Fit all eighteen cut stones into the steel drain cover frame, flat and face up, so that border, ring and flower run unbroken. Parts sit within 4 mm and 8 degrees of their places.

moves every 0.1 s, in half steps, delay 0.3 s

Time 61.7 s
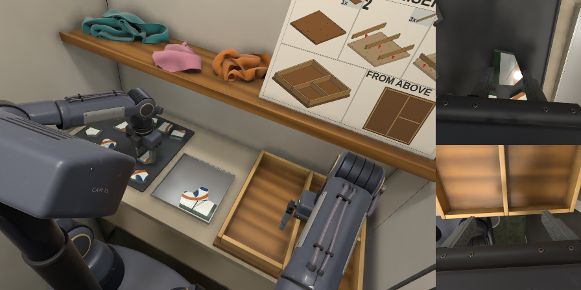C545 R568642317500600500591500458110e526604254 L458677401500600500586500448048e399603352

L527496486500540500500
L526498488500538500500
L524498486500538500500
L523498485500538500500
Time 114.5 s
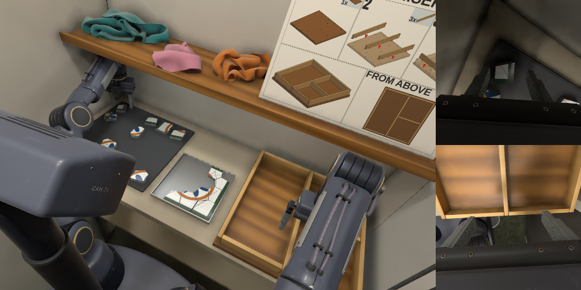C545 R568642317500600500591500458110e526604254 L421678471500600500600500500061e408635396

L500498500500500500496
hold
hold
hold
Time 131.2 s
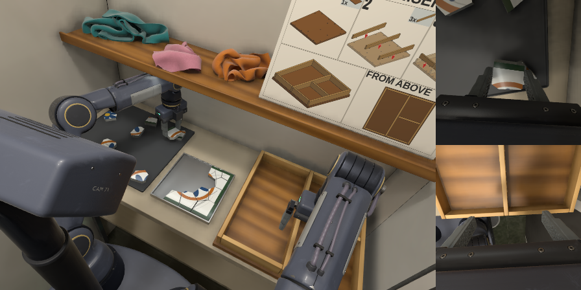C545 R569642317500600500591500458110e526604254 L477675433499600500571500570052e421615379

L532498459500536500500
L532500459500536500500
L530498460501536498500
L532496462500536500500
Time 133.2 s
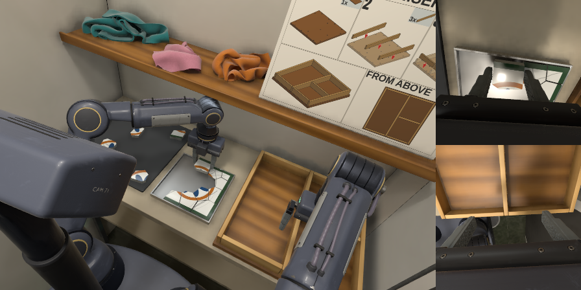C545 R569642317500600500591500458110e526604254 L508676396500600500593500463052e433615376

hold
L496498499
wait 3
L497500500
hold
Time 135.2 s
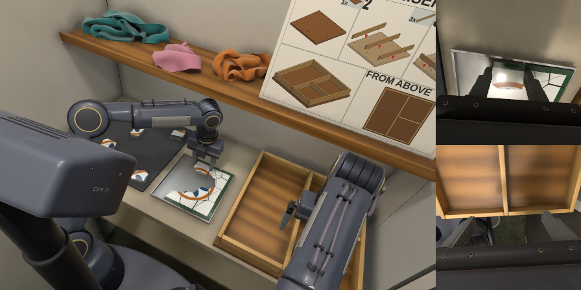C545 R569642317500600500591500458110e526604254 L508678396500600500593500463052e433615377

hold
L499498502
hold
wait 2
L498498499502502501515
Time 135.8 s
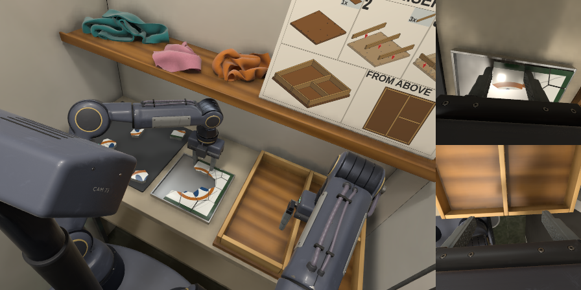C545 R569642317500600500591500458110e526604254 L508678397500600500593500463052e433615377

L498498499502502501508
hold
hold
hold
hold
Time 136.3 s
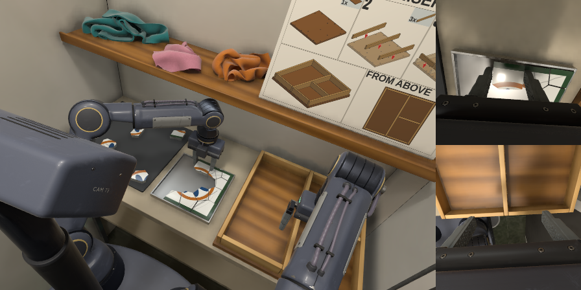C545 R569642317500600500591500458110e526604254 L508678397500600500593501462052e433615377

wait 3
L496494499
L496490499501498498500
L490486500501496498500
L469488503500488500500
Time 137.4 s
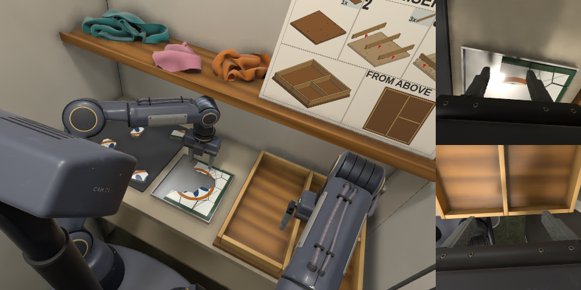C545 R569642317500600500591500458110e526604254 L504676397500600501595500468060e430614376

L402498512500462500500
L405498515499462502500
L403498516499462502505
L401500516500462500500
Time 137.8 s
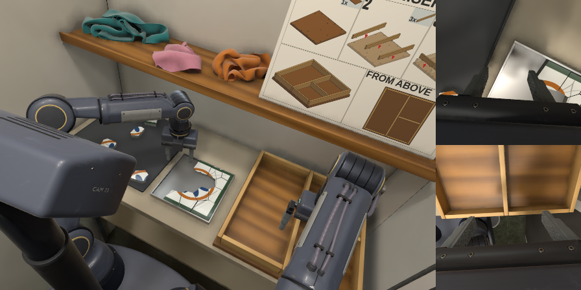C545 R569642317500600500591500458110e526604254 L485675400501600501600499494064e415608369

L399500515500462500506
L405502515500464500500
L406502516500464500500
L406500516499462502500
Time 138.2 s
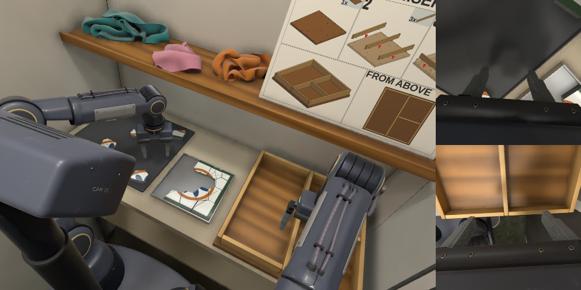C545 R569642317500600500591500458110e526604254 L467676403500600501598499519065e403605359

L408500514500462503500
L403500513502462501500
L403498513500464500504
L403498516500464500500
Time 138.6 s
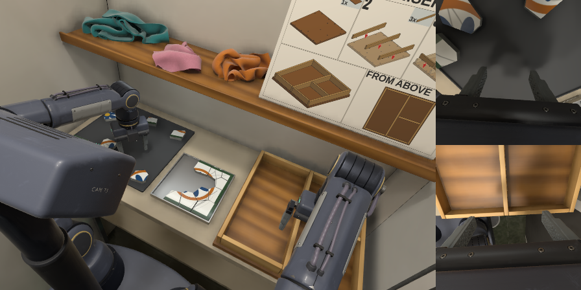C545 R568642317500600500591500458110e526604254 L444676406500600500587500549070e395603348

L402498518500462500500
L403496516500462500500
L403496513499462502497
L408498514500464503500
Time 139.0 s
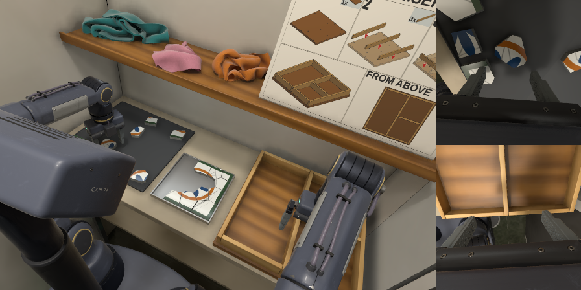C545 R568642317500600500591500458110e526604254 L423676410500600500571499571074e392602340

L415498515502466501500
L431500511500472500500
L452500504500482500500
L475502502499490502500
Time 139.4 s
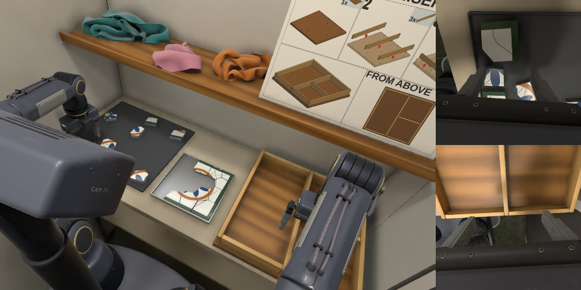C545 R568642317500600500591500458110e526604254 L403676413500600500549500587074e392602337

L489500501
hold
hold
hold
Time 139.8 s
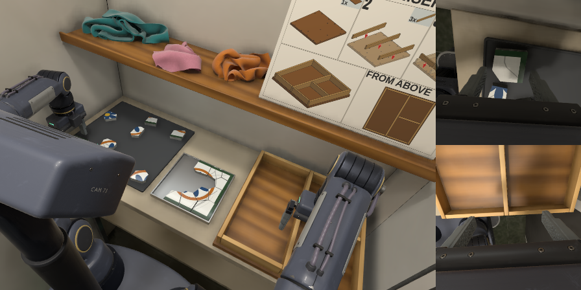C545 R568642317500600500591500458110e526604254 L395676414500600500538500593071e392602338

hold
hold
L501500498
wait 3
L501502498
L500508497
L500512497
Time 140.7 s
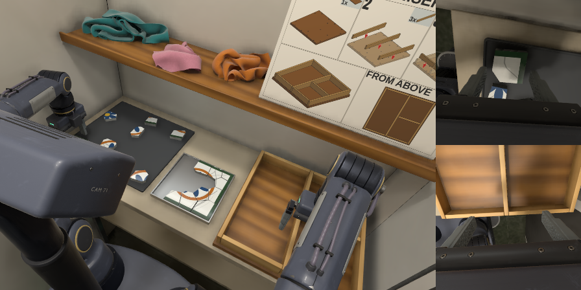C545 R568642317500600500591500458110e526604254 L395676414500600500538500593071e392602338

L498514499
L498512499
L497510497
hold
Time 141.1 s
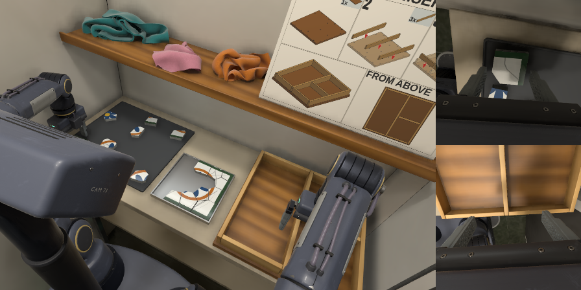C545 R568642317500600500591500458110e526604254 L395678414500600500538500593071e392602338

hold
hold
L500498500503500500496
hold
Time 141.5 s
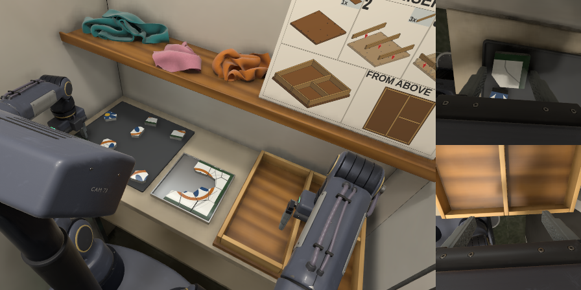C545 R568642317500600500591500458110e526604254 L394680414500600500538500593071e392602338

L500500497500500500500
L500500497
hold
L500498500500500500496
hold
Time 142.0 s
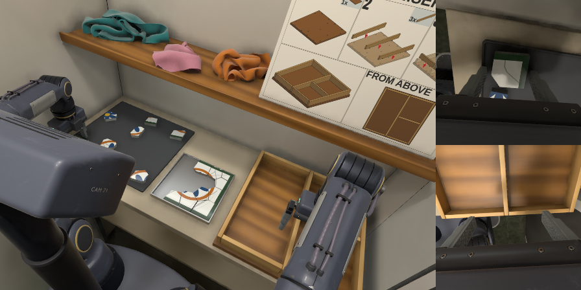C545 R568642317500600500591500458110e526604254 L394680414500600501538499593071e392602338

L500498500500500500496
hold
L500500497500500500496
hold
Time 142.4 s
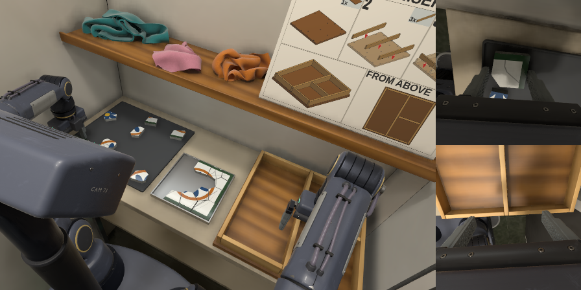C545 R568642317500600500591500458110e526604254 L395680414500600500538500593063e392602338

L500500497500500500496
hold
L498500499500500500496
hold
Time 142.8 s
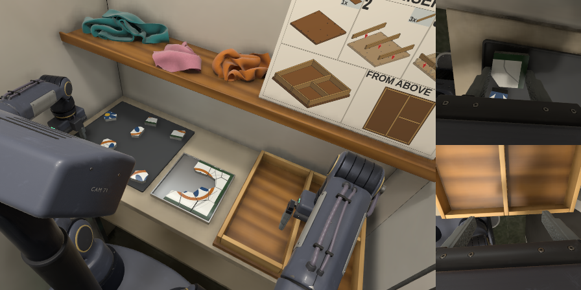C545 R568642317500600500591500458110e526604254 L395680414500600500538500593057e392602338

hold
L500498500
L500494500
L501490498
L503484497
L508482496
L518480497
L546486491
L576490487
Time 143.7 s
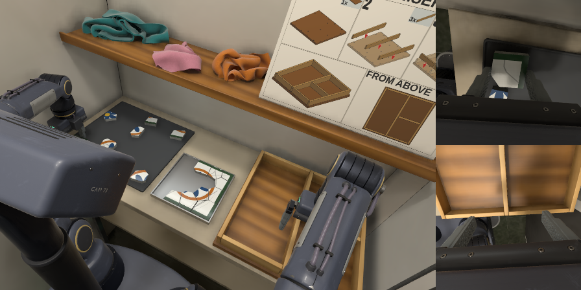C545 R568642317500600500591500458110e526604254 L395678414500600500538500593057e392602338

L594496484500502500500
L602500483
L604498485500502500500
L601496485
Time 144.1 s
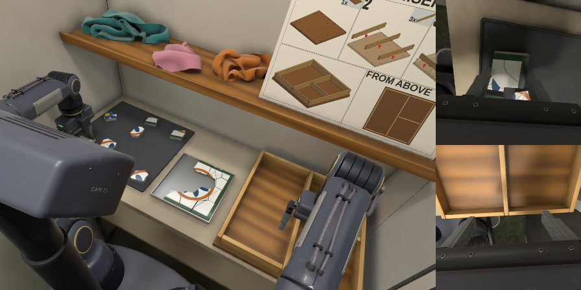C545 R568642317500600500591500458110e526604254 L404675412499600500538500593057e391601337

L601496485500502497500
L601498485500504497500
L600498486
L600500486
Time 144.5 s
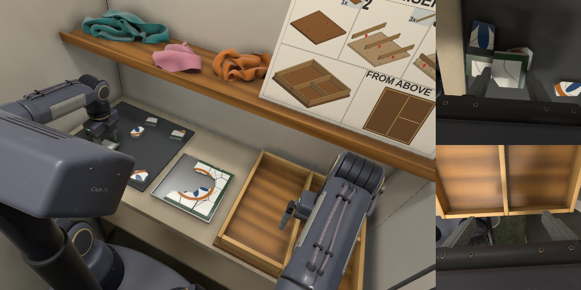C545 R568642317500600500591500458110e526604254 L426675410499600500539500592057e392602341

L602498486500502500500e528510554
L602496486e534512557
L601498485501502498500e542512553
L602498483501502498500
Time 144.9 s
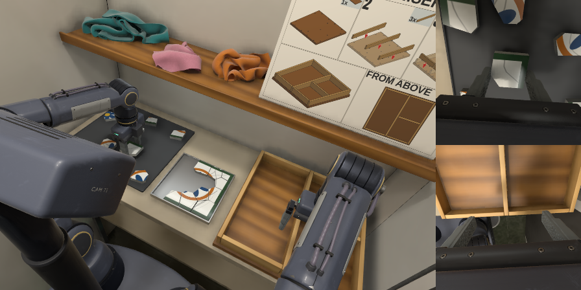C545 R568642317500600500591500458110e526604254 L448675407500600500540500591057e397603350

L601500482
L598502482500502500500
L596502481
L589500483501502498500
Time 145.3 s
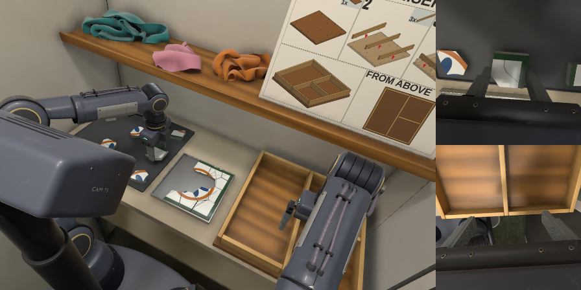C545 R568642317500600500591500458110e526604254 L470675404499600500542500591057e406605362

L561500489501502498500
L532502496
L511502499
L503502497
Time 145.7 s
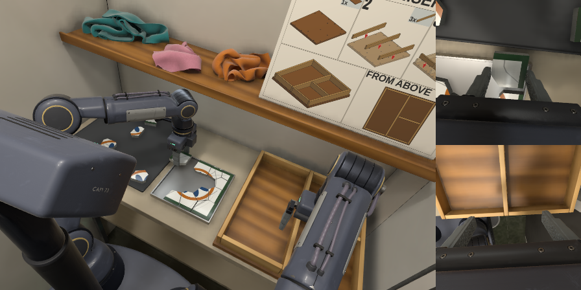C545 R569642317500600500591500458110e526604254 L491675401499600500543500590057e420609370

hold
hold
hold
hold
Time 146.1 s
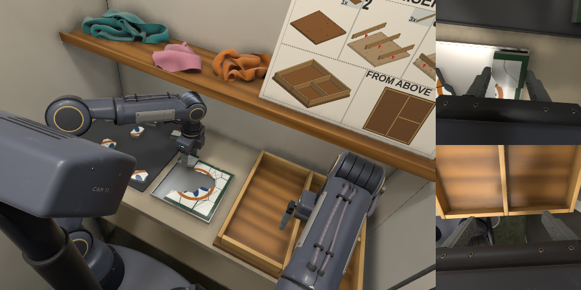C545 R569642317500600500591500458110e526604254 L496676400499600500543500590057e424610371

hold
L494498501
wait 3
L498500499
L498500496
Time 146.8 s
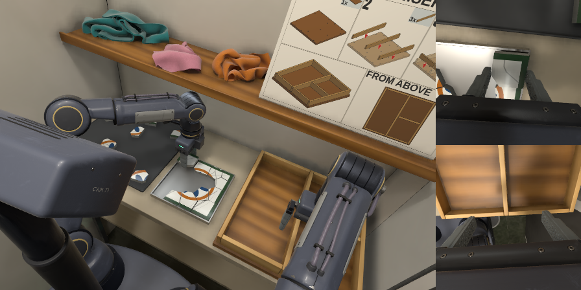C545 R569642317500600500591500458110e526604254 L495676400500600500543500590057e423610371

L498500496
hold
hold
hold
hold
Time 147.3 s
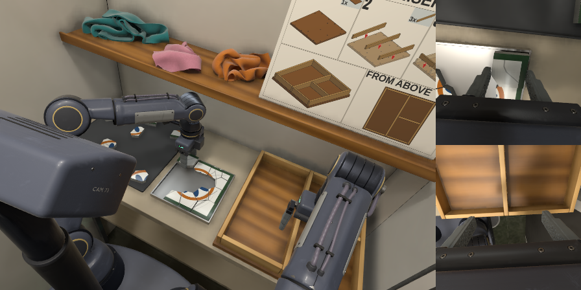C545 R569642317500600500591500458110e526604254 L495676400499600500543500590057e423610371

L498500499
hold
L498500499
L498502499
hold
L498502499
L500502500
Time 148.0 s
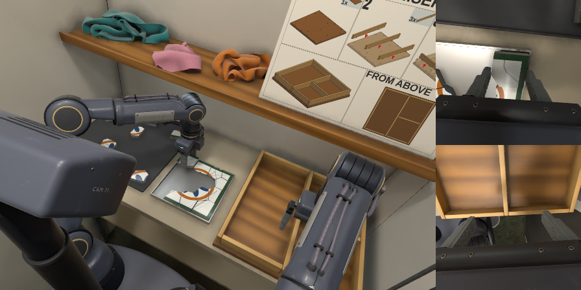C545 R569642317500600500591500458110e526604254 L495677400499600500543500590057e423610371

L500504500
L498502499
L498502499
hold
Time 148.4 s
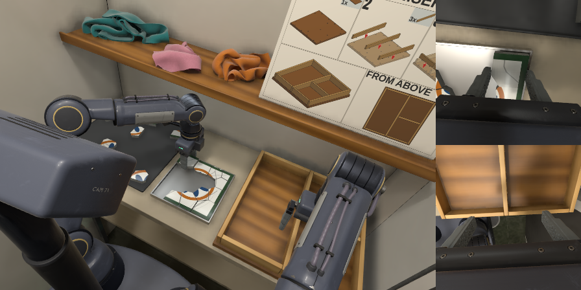C545 R569642317500600500591500458110e526604254 L496678400499600500543500590057e423610371

L498500499
hold
hold
hold
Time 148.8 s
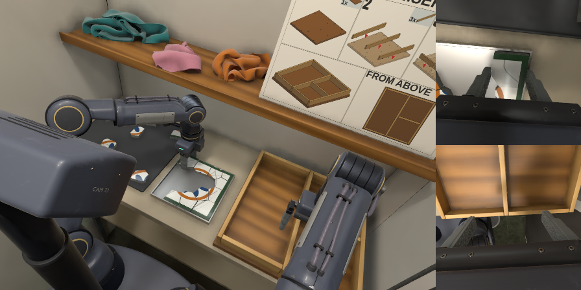C545 R569642317500600500591500458110e526604254 L496679400499600500543500590057e423610371

hold
hold
L497498500
hold
L497498500
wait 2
L498498499498500499514
L498498499498500499508
L498498499500500500500
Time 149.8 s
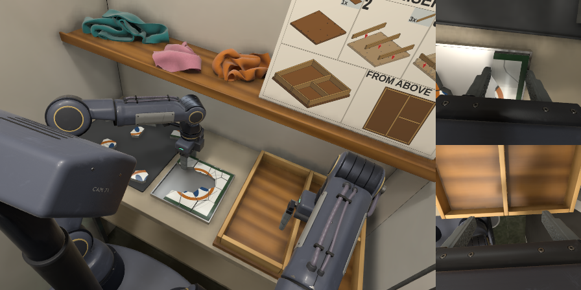C545 R569642317500600500591500458110e526604254 L495679400499600500543500590057e423610371

hold
L498500499
hold
hold
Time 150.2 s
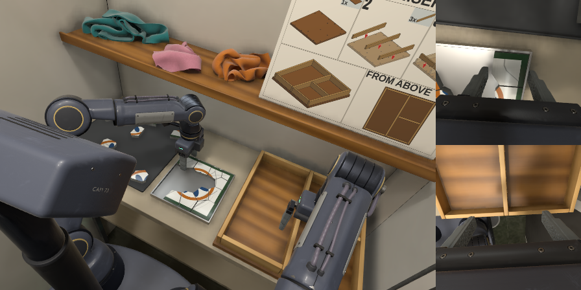C545 R569642317500600500591500458110e526604254 L495678400500600500543500590066e423610371

hold
L498496499
L498494499
L497490500
L490486500
L466486498
L440488497500500500503e448488481
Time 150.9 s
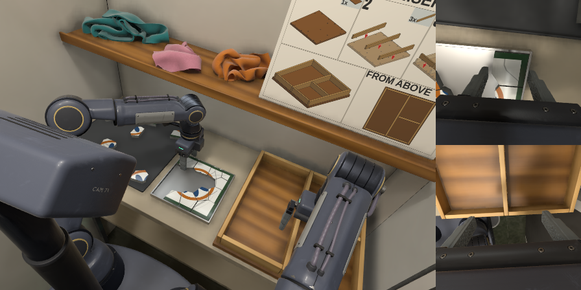C545 R569642317500600500591500458110e526604254 L495678400500600500543500590065e423610371

L416490498e432484469
L400494498500498500500e426482457
L393498497
L398500498500500500496
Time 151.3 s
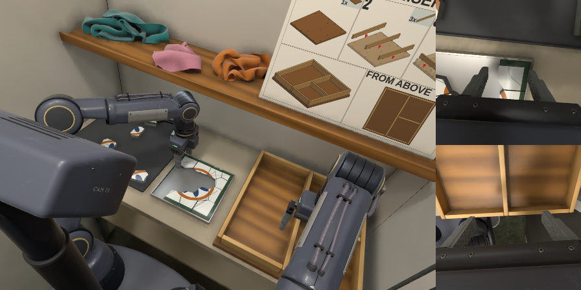C545 R569642317500600500591500458110e526604254 L491676400500600500543500590065e417608368

L398498498500500500496
L393498497
L393498497499498502500
L395500498
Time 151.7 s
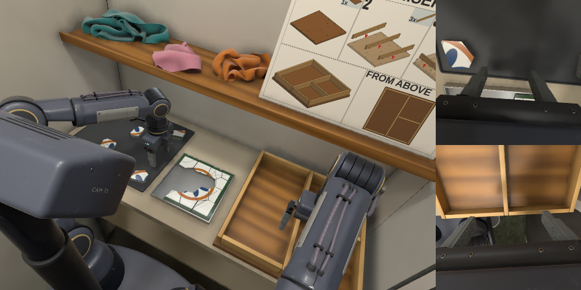C545 R568642317500600500591500458110e526604254 L468675400500600500543500590068e402604357

L395500498
L393500497
L399500497502498501500
L406502497
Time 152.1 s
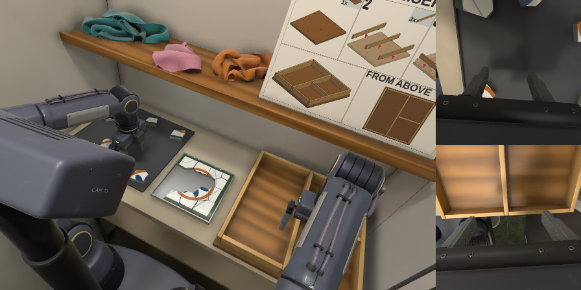C545 R568642317500600500591500458110e526604254 L448675399500600500542500591064e393602342

L426500498500498500503
L449500499499500502500
L473500501
L489500501
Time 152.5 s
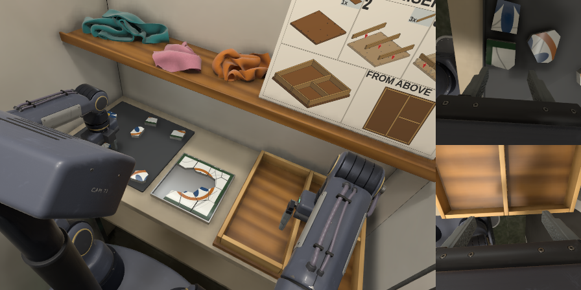C545 R568642317500600500591500458110e526604254 L424676399500600501541499591064e390601329

L497500500500500500496
hold
L501500498500500500496
hold
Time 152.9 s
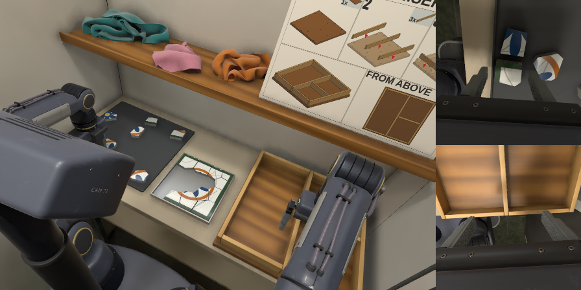C545 R568642317500600500591500458110e526604254 L417676399500600500541500591067e390601327

hold
L498498499
hold
hold
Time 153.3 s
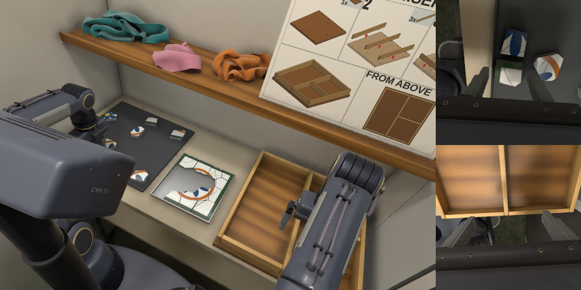C545 R568642317500600500591500458110e526604254 L416676399500600500541500591063e390601327

L500500500500500500503
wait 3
L498498499500500500496
L498500499
L500504500
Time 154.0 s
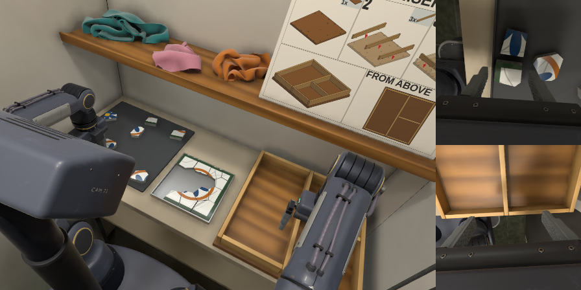C545 R568642317500600500591500458110e526604254 L417676399500600500541500591066e390601327

L501510498
L501516498
L501516498
L501510498
L500506497
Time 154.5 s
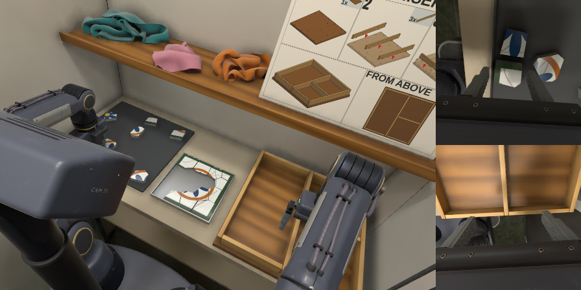C545 R568642317500600500591500458110e526604254 L417677399500600500541500591062e390601327

L498502499
hold
L500498500502500501496
hold
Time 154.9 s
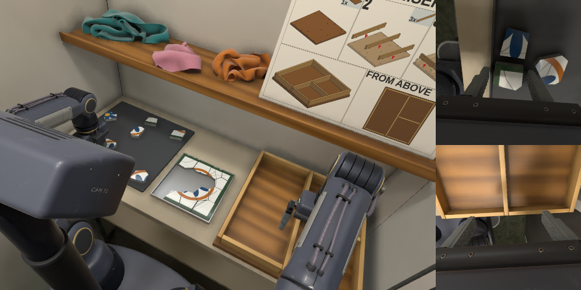C545 R568642317500600500591500458110e526604254 L417680398500600500541500591062e390601328

hold
hold
hold
L498500499500500500496
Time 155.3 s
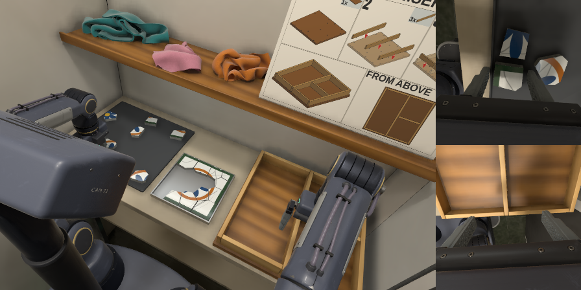C545 R568642317500600500591500458110e526604254 L417680399499600500541500591062e390601328

hold
L500500500500498500496
hold
L501498498500500500496
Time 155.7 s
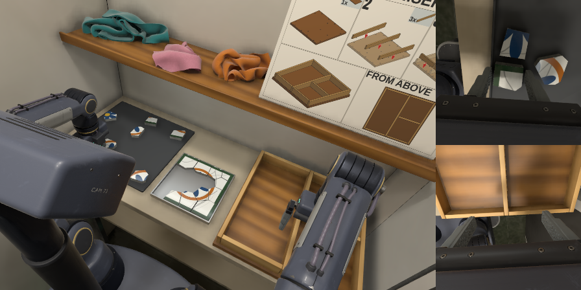C545 R568642317500600500591500458110e526604254 L417680399499600500541500591055e390601328

L500498497
L498498499501500498496
hold
L498500499500500500496
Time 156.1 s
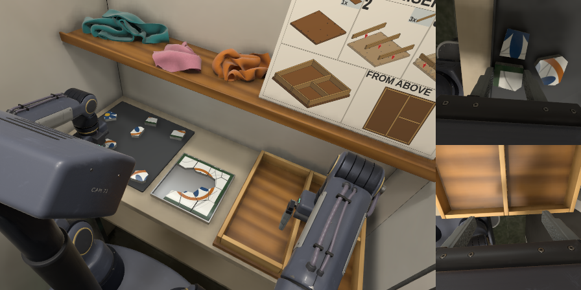C545 R568642317500600500591500458110e526604254 L417680399499600500541500591048e390601328

hold
hold
hold
hold
L501498498
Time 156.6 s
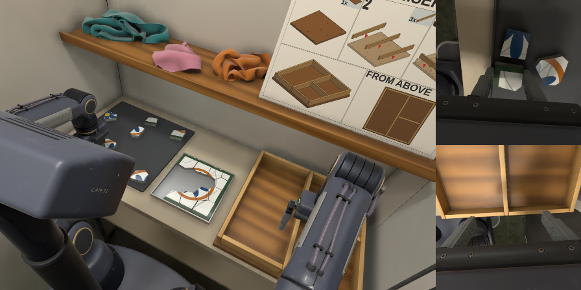C545 R568642317500600500591500458110e526604254 L417680398499600501541500591048e390601327

L503498500
hold
L500500500
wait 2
L498496499
L498494499
L500490500
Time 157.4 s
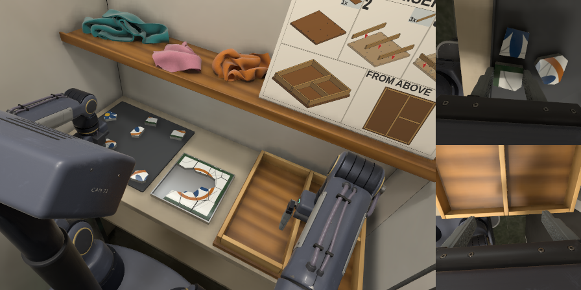C545 R568642317500600500591500458110e526604254 L417680399499600501541500591048e390601328

L501486498
L504482495
L512478492
L534478481
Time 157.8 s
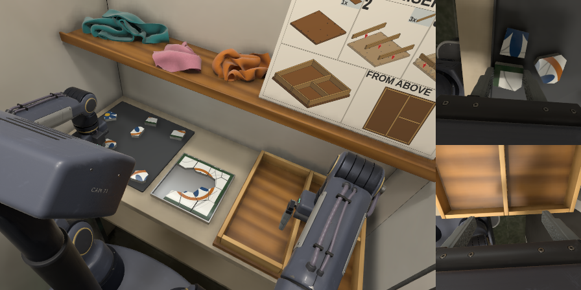C545 R568642317500600500591500458110e526604254 L417678399499600501541500591048e390601327

L558480470
L579488459498498499500
L591494453
L593498450500498500500
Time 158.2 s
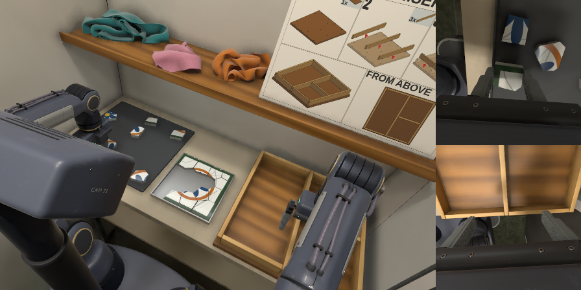C545 R568642317500600500591500458110e526604254 L422674396499600501541500591048e390602326

L592502452500498500500
L595502451
L599500452498498499500
L595498454
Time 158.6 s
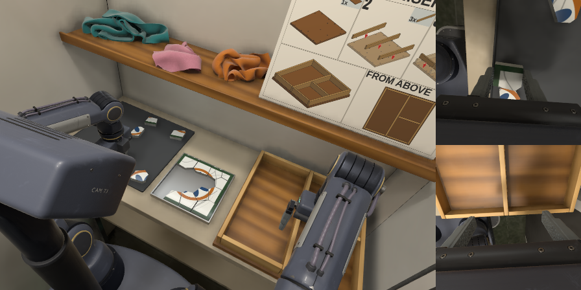C545 R568642317500600500591500458110e526604254 L441673386499600501539500592048e389602329

L594500456500498497500
L582502461
L571504465
L543508476498498499500
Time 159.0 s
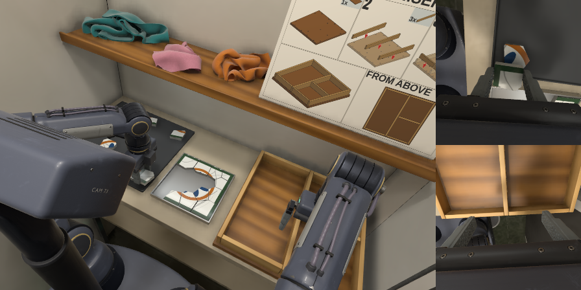C545 R568642317500600500591500458110e526604254 L462673377499600500538500592048e393602340

L520510488
L505508497
L501504498
L498502499
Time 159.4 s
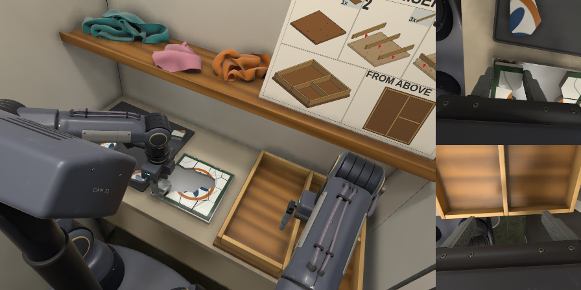C545 R569642317500600500591500458110e526604254 L475675370500600500537500593048e400602351

hold
hold
hold
L497500500
